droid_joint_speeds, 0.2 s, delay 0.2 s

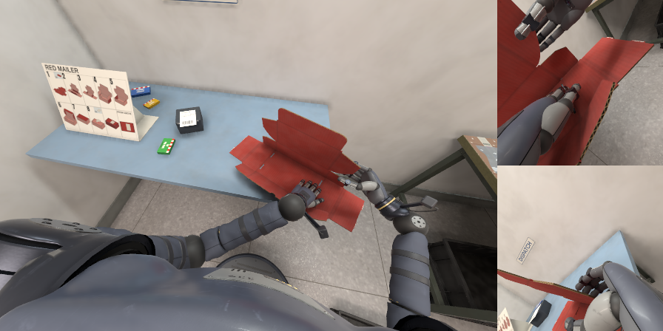R joints -6 19 14 100 105 -57 8, 488 -216 938, 12 99 0, 99 -12 3, 44, tips 15 17 124, 21 76 126, 4 77 125, -12 79 122, -27 79 109. L joints 11 -3 -54 101 -11 -73 22, 406 -121 782, 9 2 -100, -84 54 -7, 30, tips 55 -104 74, 27 -143 96, 4 -153 102, -18 -145 97, -40 -123 85. Torso joints 705. Base. Camera 118 18 1406, 56 14 -82, 24 -97 0

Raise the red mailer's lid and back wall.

[-0.09, -0.14, 0.06, 0.01, 0.08, -0.10, -0.48, 0.54, 0.000, 0.000, 0.000, 0.000, 0.000, 0.000, 0.000, 0.000, 0.000, -0.002, -0.006, -0.001, 0.000, 0.000, 0.000, 0.00, 0.00, 0.00, 0.00, 0.00, 0.00, 0.00, 0.84, 0.000, 0.000, 0.000, 0.000, 0.000, 0.000, 0.000, 0.000, 0.000, 0.000, 0.000, 0.000, 0.000, 0.000, 0.000, 0.000, 0.000, 0.000, 0.00]
